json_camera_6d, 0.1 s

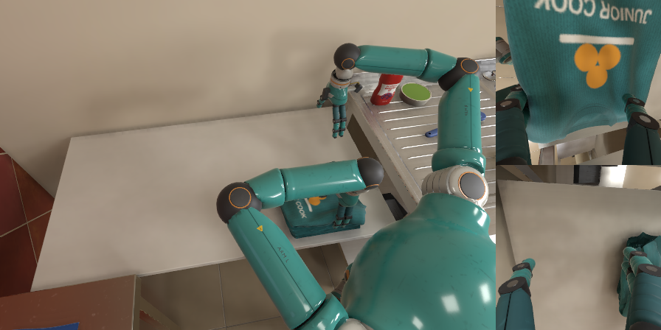R 278 -161 987, 0 60 80, 28 77 -58, 126, tips 0 -75 146, 12 74 146, -12 74 146. L 259 108 865, -4 38 92, -14 -92 37, 126, tips 0 75 145, 12 -74 147, -12 -73 147. Base. Camera 842, 0 -60 -80
{"right": {"position": [0.278, -0.161, 0.987], "rotation": [0.961, -0.222, 0.166, 0.278, 0.766, -0.579], "gripper": 0.126, "thumb": [0.000, -0.075, 0.146], "index": [0.012, 0.074, 0.146], "middle": [-0.012, 0.074, 0.146]}, "left": {"position": [0.259, 0.108, 0.865], "rotation": [-0.989, 0.114, -0.092, -0.141, -0.918, 0.370], "gripper": 0.126, "thumb": [0.000, 0.075, 0.145], "index": [0.012, -0.074, 0.147], "middle": [-0.012, -0.073, 0.147]}, "base": [0.000, 0.000, 0.000]}

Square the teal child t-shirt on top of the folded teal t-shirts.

{"right": {"position": [0.278, -0.161, 0.987], "rotation": [0.961, -0.222, 0.166, 0.277, 0.766, -0.579], "gripper": 0.126, "thumb": [0.000, -0.075, 0.146], "index": [0.012, 0.074, 0.146], "middle": [-0.012, 0.074, 0.146]}, "left": {"position": [0.259, 0.106, 0.868], "rotation": [-0.989, 0.114, -0.092, -0.140, -0.919, 0.369], "gripper": 0.126, "thumb": [0.000, 0.075, 0.145], "index": [0.012, -0.072, 0.147], "middle": [-0.012, -0.074, 0.147]}, "base": [0.000, 0.000, 0.000]}
